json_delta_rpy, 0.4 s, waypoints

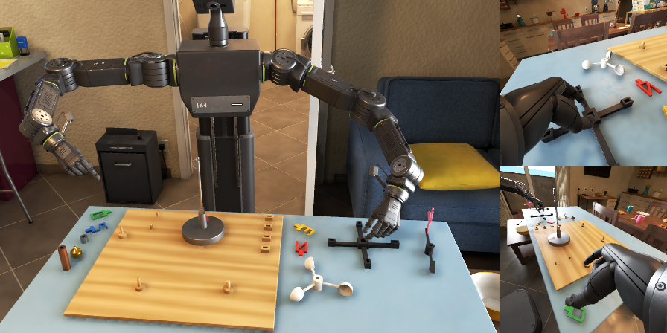R 396 -367 162, -28 48 -83, 86 51 0, 44, tips 13 1 104, 13 78 105, 6 36 62, -8 34 55, -18 33 49. L 577 397 42, -6 -53 -85, -99 12 0, 9, tips 14 -24 103, 14 -56 104, 6 -36 59, -8 -34 53, -17 -33 47. Base. Camera 1603 70 797, -88 1 -47, 3 100 -2

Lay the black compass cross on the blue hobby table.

{"right": {"position": {"x": -0.5, "y": -0.2, "z": 0.1}, "rotation": {"roll": -0.1, "pitch": 0.1, "yaw": 0.0}, "grip": 0.54, "thumb": {"thumb_x": -0.1, "thumb_y": 0.1, "thumb_z": 0.0}, "index": {"index_x": 0.0, "index_y": 0.2, "index_z": 0.0}, "middle": {"middle_x": 0.0, "middle_y": 0.3, "middle_z": -0.5}, "ring": {"ring_x": 0.0, "ring_y": 0.2, "ring_z": 0.0}, "little": {"little_x": -0.3, "little_y": 0.4, "little_z": -0.6}}, "left": {"position": {"x": -27.0, "y": -10.1, "z": 92.6}, "rotation": {"roll": 0.0, "pitch": 0.0, "yaw": -0.1}, "grip": 0.52, "thumb": {"thumb_x": -0.9, "thumb_y": 23.9, "thumb_z": 1.8}, "index": {"index_x": -1.0, "index_y": -22.3, "index_z": 1.4}, "middle": {"middle_x": 0.0, "middle_y": 0.0, "middle_z": 2.8}, "ring": {"ring_x": -0.1, "ring_y": -0.6, "ring_z": 2.6}, "little": {"little_x": -0.4, "little_y": -0.3, "little_z": 1.6}}}
